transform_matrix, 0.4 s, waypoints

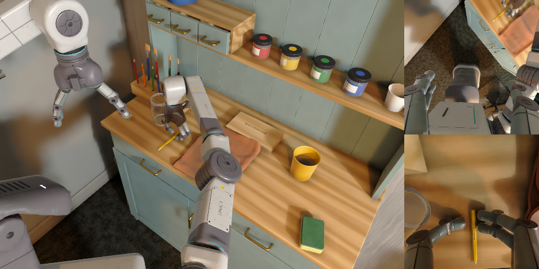R 792 -269 821, 0 0 -100, -73 -68 -1, 18, tips 0 -18 130, 12 17 130, -12 17 130. L 485 -71 1231, 0 0 -100, 0 -100 0, 126, tips 0 75 145, 12 -74 147, -12 -74 147. Camera -78 -240 1727, 68 -11 -72, -14 -99 2
right matrix: 0.685 -0.729 0.004 0.792 -0.729 -0.685 0.005 -0.269 -0.001 -0.006 -1.000 0.821; gripper: 0.018; thumb: 0.000 -0.018 0.130; index: 0.012 0.017 0.130; middle: -0.012 0.017 0.130
left matrix: 1.000 0.001 -0.002 0.485 0.001 -1.000 0.002 -0.071 -0.002 -0.002 -1.000 1.231; gripper: 0.126; thumb: 0.000 0.075 0.145; index: 0.012 -0.074 0.147; middle: -0.012 -0.074 0.147

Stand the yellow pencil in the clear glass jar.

right matrix: 0.684 -0.729 0.005 0.792 -0.729 -0.684 0.004 -0.269 0.000 -0.006 -1.000 0.818; gripper: 0.016; thumb: 0.000 -0.015 0.130; index: 0.012 0.015 0.130; middle: -0.012 0.015 0.130
left matrix: 1.000 0.000 -0.002 0.485 0.000 -1.000 0.002 -0.071 -0.002 -0.002 -1.000 1.231
